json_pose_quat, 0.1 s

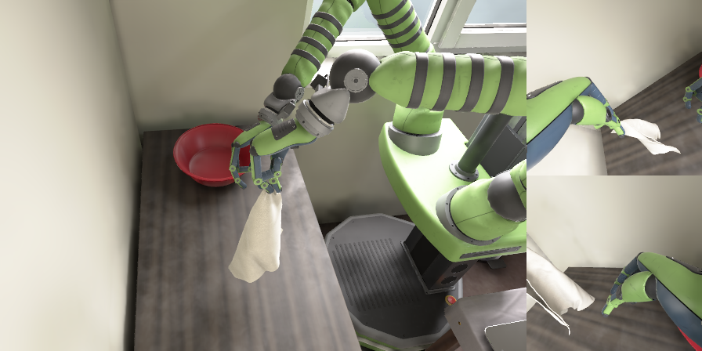R 665 75 1007, 1 68 -73, 100 -1 0, 12, tips 17 23 147, 15 65 144, 6 34 82. L 665 236 1178, 0 10 -100, -100 0 0, 0, tips 17 -30 146, 15 -44 145, 7 -37 70. Camera 802 678 1703, -18 -66 -73, -98 18 7
{"right": {"position": [0.665, 0.075, 1.007], "rotation": [0.256, -0.660, -0.657, -0.260], "gripper": 0.012, "thumb": [0.017, 0.023, 0.147], "index": [0.015, 0.065, 0.144], "middle": [0.006, 0.034, 0.082]}, "left": {"position": [0.665, 0.236, 1.178], "rotation": [0.035, -0.706, 0.707, 0.035], "gripper": 0.000, "thumb": [0.017, -0.030, 0.146], "index": [0.015, -0.044, 0.145], "middle": [0.007, -0.037, 0.070]}}

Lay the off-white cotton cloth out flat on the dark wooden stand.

{"right": {"position": [0.656, 0.086, 1.001], "rotation": [0.261, -0.686, -0.622, -0.273], "gripper": 0.009, "thumb": [0.016, 0.019, 0.145], "index": [0.015, 0.063, 0.144], "middle": [0.006, 0.034, 0.083]}, "left": {"thumb": [0.016, -0.048, 0.144], "index": [0.019, -0.025, 0.136], "middle": [0.007, -0.037, 0.067]}}
